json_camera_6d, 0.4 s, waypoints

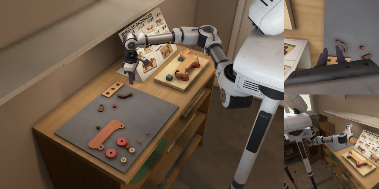R -51 -74 1441, 2 77 64, -25 62 -74, 26. Base. Camera 956, -1 -77 -64
{"arm": {"position": [-0.051, -0.074, 1.441], "rotation": [0.969, 0.143, -0.200, -0.245, 0.624, -0.742], "gripper": 0.026}, "base": [0.000, 0.000, 0.000]}

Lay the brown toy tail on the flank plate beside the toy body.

{"arm": {"position": [-0.114, -0.031, 1.426], "rotation": [0.941, 0.208, -0.265, -0.337, 0.605, -0.722], "gripper": 0.026}, "base": [0.000, 0.000, 0.000]}
